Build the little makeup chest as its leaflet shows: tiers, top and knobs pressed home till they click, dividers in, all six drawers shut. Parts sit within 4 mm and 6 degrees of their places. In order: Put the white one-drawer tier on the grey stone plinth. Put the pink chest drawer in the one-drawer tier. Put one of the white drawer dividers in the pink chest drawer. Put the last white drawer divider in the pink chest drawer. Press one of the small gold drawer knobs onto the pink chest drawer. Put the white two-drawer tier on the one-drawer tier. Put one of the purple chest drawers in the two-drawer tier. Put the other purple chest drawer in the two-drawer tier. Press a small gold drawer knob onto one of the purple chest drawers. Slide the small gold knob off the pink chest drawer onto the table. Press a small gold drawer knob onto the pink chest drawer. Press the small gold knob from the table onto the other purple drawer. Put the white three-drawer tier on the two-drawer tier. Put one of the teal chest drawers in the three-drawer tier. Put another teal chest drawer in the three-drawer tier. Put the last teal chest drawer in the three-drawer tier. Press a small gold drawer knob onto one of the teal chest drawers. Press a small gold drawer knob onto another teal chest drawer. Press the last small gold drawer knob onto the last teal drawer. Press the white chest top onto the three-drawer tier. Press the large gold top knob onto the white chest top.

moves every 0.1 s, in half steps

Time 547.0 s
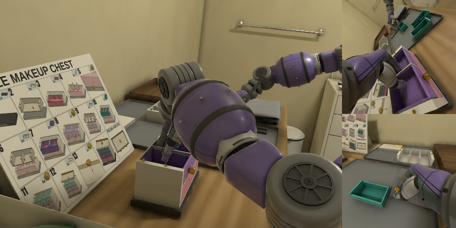C519 R558601534487584447404503529006t515532625i515563626m506543574r490540566e651532527 L507584429475597506476500403030t515476625i521431625m504431625r487430622e548557344

Rt500505500i500495500
Rt500506500i501494500
Rt501505498i501495498
Rt501513495i502488495m500500498r500501498
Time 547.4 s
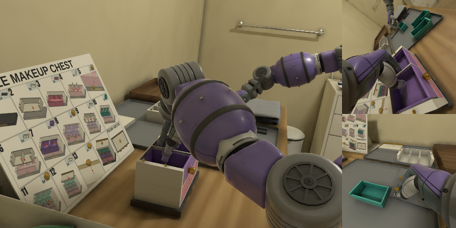C519 R558601534487584447404503529002t515534625i516560626m506543574r490540566e651532527 L507584429475597506476500403030t515476625i521431625m504431625r487430622e548557344

Rt502520492i503481492m500500497r500500497
Rt502522492i503479492m500500497r500500497
Rm500500497r500500497
Rt502515495i503486495m500500497r500500497
Rt501509497i501491497m500500497r500500497
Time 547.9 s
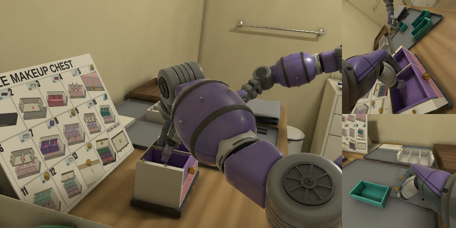C519 R558601534487584447404503529001t515535624i516559625m507543570r490540561e651532527 L507584429475597506476500403030t515476625i521431625m504431625r487430622e548557344

Rm500500497r500500497
Rm500500497r500501497
Rm500500497
R500498500
